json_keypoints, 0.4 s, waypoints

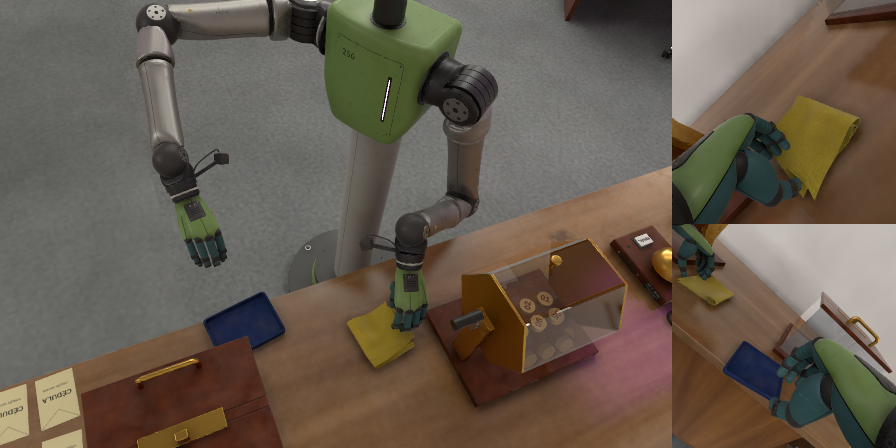R 595 -50 151, 11 22 -97, 38 89 25, 28, tips 15 25 124, 21 69 125, 4 69 125, -13 68 122, -28 71 109. L 419 336 31, 9 -1 -100, -74 -67 -6, 39, tips 15 -20 125, 21 -74 125, 4 -74 126, -13 -75 122, -28 -77 109. Camera 928 447 1094, -49 -29 -82, -59 81 6
{"right": {"points": [582.4, -77.1, 267.2, 586.2, -72.0, 145.0, 604.6, -28.8, 157.0], "thumb": [14.7, 25.2, 124.4], "index": [20.8, 68.7, 125.3], "middle": [4.0, 68.6, 125.3], "ring": [-12.9, 68.4, 121.9], "little": [-27.8, 70.7, 109.4]}, "left": {"points": [407.9, 336.2, 150.4, 396.9, 315.7, 29.0, 441.0, 355.3, 32.8], "thumb": [14.7, -19.6, 124.6], "index": [21.2, -73.9, 125.3], "middle": [3.6, -74.1, 125.7], "ring": [-12.6, -74.6, 121.6], "little": [-27.6, -77.1, 109.3]}}

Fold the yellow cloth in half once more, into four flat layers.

{"right": {"points": [582.4, -77.3, 267.3, 586.2, -72.2, 145.0, 604.7, -28.8, 157.1], "thumb": [14.9, 24.4, 124.4], "index": [20.9, 69.4, 125.7], "ring": [-12.9, 68.5, 121.8], "little": [-27.3, 71.3, 109.7]}, "left": {"points": [405.5, 337.1, 148.3, 395.5, 316.1, 26.9, 438.2, 356.8, 30.7], "thumb": [14.8, -19.4, 124.6], "index": [21.1, -73.1, 125.7], "middle": [3.7, -73.4, 125.7], "ring": [-12.6, -73.8, 121.5], "little": [-27.6, -77.3, 109.3]}}
